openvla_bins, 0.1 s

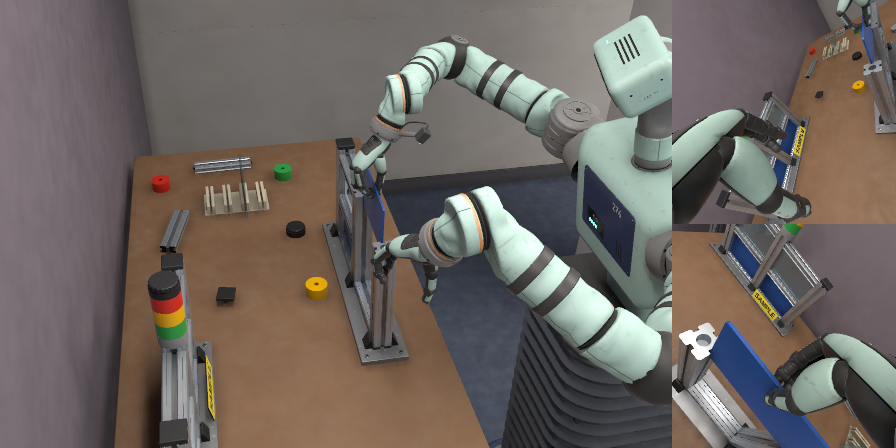R 72 -63 1494, 18 80 58, -93 34 -17, 0, tips 13 30 105, 18 44 104, 4 41 102. L 105 87 1109, 1 76 65, 81 37 -45, 63, tips 5 -4 104, 18 -84 106, 3 -75 106. Base. Camera 1142, 0 -81 -58

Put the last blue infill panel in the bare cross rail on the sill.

128 129 129 128 128 128 0 128 128 128 128 128 128 128 128 128 128 128 128 128 128 128 198 128 128 128 128 128 128 128 128 128 128 128 128
